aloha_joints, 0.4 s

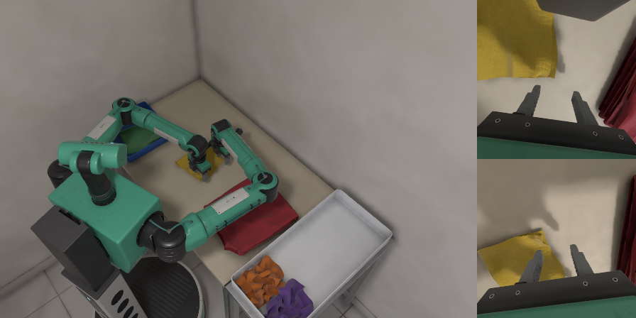R joints 87 24 -94 87 -93 85 81, 630 -77 71, 0 0 -100, -30 -95 0, 49. L joints 86 14 -94 102 -95 87 -108, 494 -45 76, -1 1 -100, -30 -96 0, 57. Torso joints 601. Base. Camera -299 -758 1543, 52 33 -79, 54 -84 0
[1.500, 0.236, -1.632, 1.781, -1.653, 1.514, -1.892, 0.52, 1.510, 0.421, -1.635, 1.522, -1.625, 1.483, 1.413, 0.45, 0.601, 0.000, 0.000, 0.000]

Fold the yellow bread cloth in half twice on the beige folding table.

[1.501, 0.374, -1.628, 1.848, -1.657, 1.504, -1.899, 0.39, 1.508, 0.272, -1.631, 1.382, -1.623, 1.493, 1.353, 0.41, 0.601, 0.000, 0.000, 0.000]
